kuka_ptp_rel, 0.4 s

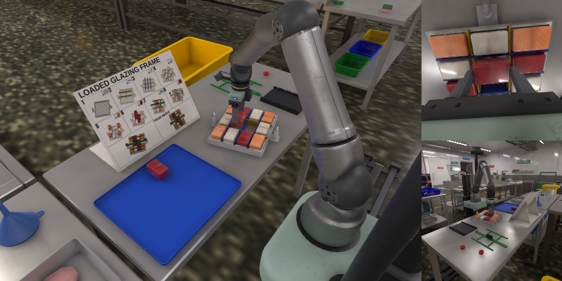R joints 19 33 -12 100 9 47 -51, 506 -246 77, 0 0 -100, 29 -96 0, 69. Torso joints 521. Base. Camera -8 547 749, 48 -58 -65, -78 -63 -1

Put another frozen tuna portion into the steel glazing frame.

PTP_REL {A1 0.12, A2 0.58, A3 0.15, A4 0.16, A5 0.13, A6 -0.74, A7 -0.10}
GRIP(66.8)
